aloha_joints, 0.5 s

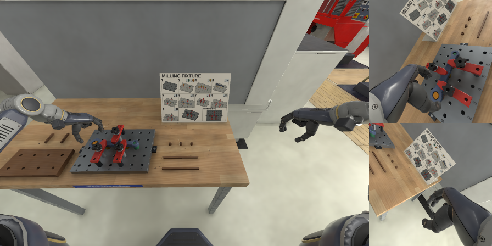R joints 76 62 -43 98 75 -101 -21, 433 -397 1093, 0 0 -100, 90 44 0, 41, tips 15 19 124, 24 74 125, 7 75 126, -10 40 66, -21 39 60. L joints 77 81 -81 79 95 -70 -33, 498 419 1008, -9 7 -99, -84 53 11, 72, tips 15 -5 124, 24 -91 125, 6 -92 125, -10 -40 66, -21 -39 60. Torso joints 616. Base. Head 0 46. Camera 114 0 1479, 70 0 -72, 0 -100 0
[1.338, 1.417, -1.417, 1.378, 1.667, -1.226, -0.585, 0.75, 0.015, -0.005, 0.124, 0.024, -0.091, 0.125, 0.006, -0.092, 0.125, -0.010, -0.040, 0.066, -0.021, -0.039, 0.060, 1.323, 1.074, -0.746, 1.710, 1.318, -1.766, -0.369, 0.42, 0.015, 0.019, 0.124, 0.024, 0.074, 0.125, 0.007, 0.075, 0.126, -0.010, 0.040, 0.066, -0.021, 0.039, 0.060, 0.616, 0.000, 0.000, 0.000, -0.003, 0.798]

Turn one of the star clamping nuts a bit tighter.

[1.483, 1.379, -1.487, 1.655, 1.398, -1.067, -0.037, 0.53, 0.015, -0.016, 0.124, 0.024, -0.079, 0.126, 0.006, -0.080, 0.125, -0.010, -0.040, 0.066, -0.021, -0.039, 0.060, 1.322, 1.075, -0.745, 1.709, 1.318, -1.766, -0.368, 0.43, 0.016, 0.019, 0.124, 0.024, 0.074, 0.125, 0.007, 0.075, 0.126, -0.010, 0.040, 0.065, -0.021, 0.039, 0.060, 0.616, 0.000, 0.000, 0.000, -0.003, 0.798]
